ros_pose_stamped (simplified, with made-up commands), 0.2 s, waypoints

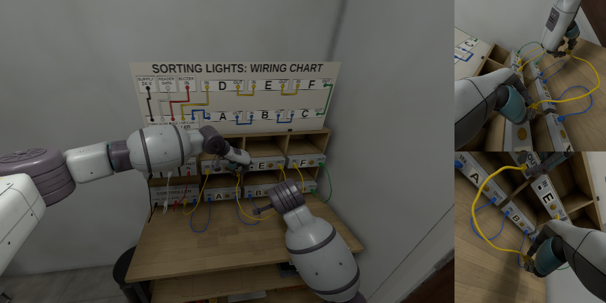R 645 -235 150, 7 -38 -92, 100 -2 8, 3, tips 21 41 153, 24 73 155, 9 56 80. L 789 -51 239, 37 3 -93, -22 97 -6, 1, tips 20 -43 153, 25 -74 155, 9 -56 78. Base. Head 0 29. Camera 156 0 695, 88 0 -48, 0 -100 0
right_pose: {position: {x: 0.6452, y: -0.2345, z: 0.1499}, orientation: {x: 0.705, y: 0.681, z: -0.110, w: 0.165}}
right_gripper: {position: 0.0030}
right_thumb: {thumb_x: 0.0209, thumb_y: 0.0413, thumb_z: 0.1532}
right_index: {index_x: 0.0242, index_y: 0.0732, index_z: 0.1546}
right_middle: {middle_x: 0.0090, middle_y: 0.0560, middle_z: 0.0796}
left_pose: {position: {x: 0.7889, y: -0.0515, z: 0.2386}, orientation: {x: -0.112, y: 0.975, z: -0.007, w: 0.190}}
left_gripper: {position: 0.0011}
left_thumb: {thumb_x: 0.0196, thumb_y: -0.0432, thumb_z: 0.1531}
left_index: {index_x: 0.0248, index_y: -0.0735, index_z: 0.1549}
left_middle: {middle_x: 0.0090, middle_y: -0.0558, middle_z: 0.0782}
base: {forward: 0.0000, left: 0.0000, turn_left: 0.000}
head: {pan: -0.001, tilt: 0.501}

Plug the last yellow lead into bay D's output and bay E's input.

right_pose: {position: {x: 0.6590, y: -0.2312, z: 0.1645}, orientation: {x: 0.690, y: 0.696, z: -0.121, w: 0.160}}
right_gripper: {position: 0.0000}
right_thumb: {thumb_x: 0.0219, thumb_y: 0.0476, thumb_z: 0.1511}
right_index: {index_x: 0.0250, index_y: 0.0678, index_z: 0.1529}
right_middle: {middle_x: 0.0089, middle_y: 0.0555, middle_z: 0.0803}
left_pose: {position: {x: 0.7975, y: -0.0508, z: 0.2398}, orientation: {x: -0.101, y: 0.976, z: -0.008, w: 0.191}}
left_gripper: {position: 0.0000}
left_thumb: {thumb_x: 0.0236, thumb_y: -0.0572, thumb_z: 0.1491}
left_index: {index_x: 0.0266, index_y: -0.0605, index_z: 0.1506}
left_middle: {middle_x: 0.0090, middle_y: -0.0558, middle_z: 0.0781}
base: {forward: -0.0003, left: -0.0003, turn_left: 0.000}
